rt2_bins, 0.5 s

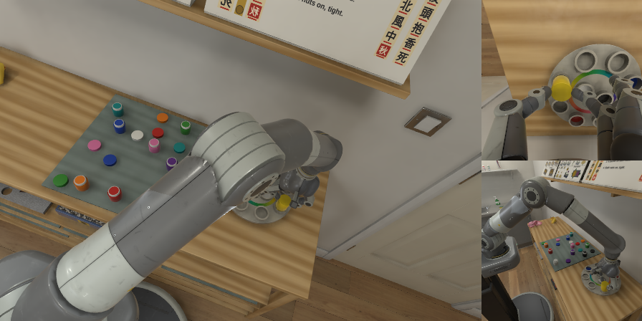R 581 -372 89, 0 0 -100, 9 100 0, 36, tips 0 -31 176, 30 95 176, 0 28 178, -30 95 176. Base. Camera 85 -201 926, 57 1 -82, 29 -94 19

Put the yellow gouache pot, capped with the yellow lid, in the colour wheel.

0 129 127 124 131 127 128 220 128 128 128 128 128 128 128 128 128 128 128 128 128 128 128
